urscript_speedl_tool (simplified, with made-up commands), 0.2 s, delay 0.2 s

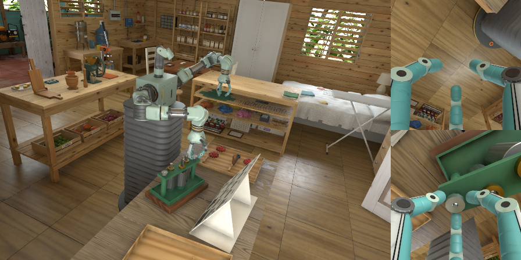R 72 724 1198, 1 100 -1, -100 1 6, 35, tips 0 -25 146, 22 13 146, -22 13 146. L 259 581 1872, 0 100 0, -73 0 -68, 46, tips 0 31 146, 27 -15 147, -27 -15 147. Base. Camera 910, 5 43 90, 99 -10 0

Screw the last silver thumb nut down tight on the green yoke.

right: speedl(in_tool([0.004, 0.006, 0.000, -0.02, -0.02, -2.21]), a=5)
right: rq_move(191)
right: set_thumb([0.000, 0.000, 0.000])
right: set_index([0.000, 0.000, 0.000])
right: set_middle([0.000, 0.000, 0.000])
left: speedl(in_tool([0.000, 0.000, 0.000, 0.00, 0.00, 0.00]), a=5)
left: rq_move(173)
left: set_thumb([0.000, 0.000, 0.000])
left: set_index([0.000, 0.000, 0.000])
left: set_middle([0.000, 0.000, 0.000])
set_base([0.000, 0.000, 0.00])
